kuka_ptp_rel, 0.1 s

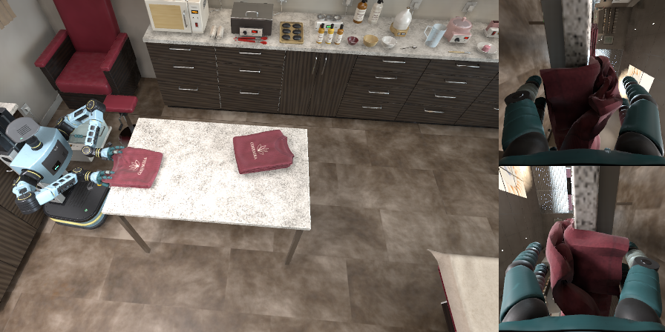R joints 126 39 -123 128 -164 76 113, 573 -112 -8, 100 3 -8, -8 0 -100, 112, tips 19 -65 131, 19 65 131, -19 65 131, -19 -65 131. L joints 121 27 -115 124 -156 91 112, 556 74 -6, 99 9 -9, 9 1 100, 112, tips 19 65 131, 19 -65 131, -19 -65 131, -19 65 131. Torso joints 313. Base. Camera 1521 -904 1540, -8 55 -83, 99 16 1

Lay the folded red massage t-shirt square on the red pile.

R: PTP_REL {A1 0.46, A2 0.30, A3 0.36, A4 0.18, A5 0.64, A6 -0.13, A7 -0.50}
R: GRIP(101.6)
L: PTP_REL {A1 0.35, A2 0.16, A3 0.52, A4 0.12, A5 0.57, A6 0.05, A7 -0.47}
L: GRIP(102.1)
